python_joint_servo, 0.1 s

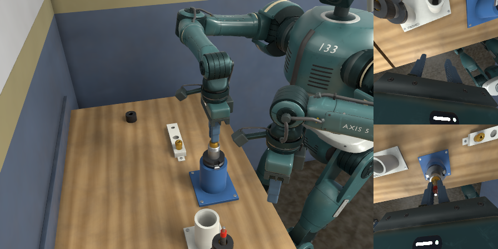R joints 100 11 -92 89 -80 91 -87, 436 18 199, 0 0 -100, -27 -96 0, 11. L joints 113 57 -104 108 104 -92 3, 432 261 223, 0 0 -100, -73 -69 0, 47. Torso joints 394. Base. Camera 815 621 761, -36 -72 -59, -89 46 -3
right.servo_j([1.741, 0.198, -1.598, 1.553, -1.402, 1.584, -1.516])
right.gripper.move(0.011)
left.servo_j([1.974, 0.987, -1.814, 1.879, 1.808, -1.599, 0.055])
left.gripper.move(0.047)
torso.move(0.394)
base.move(0.000, 0.000, 0.000)

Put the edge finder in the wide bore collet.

right.servo_j([1.738, 0.196, -1.600, 1.550, -1.404, 1.581, -1.518])
right.gripper.move(0.025)
left.servo_j([1.973, 0.986, -1.814, 1.877, 1.809, -1.599, 0.054])
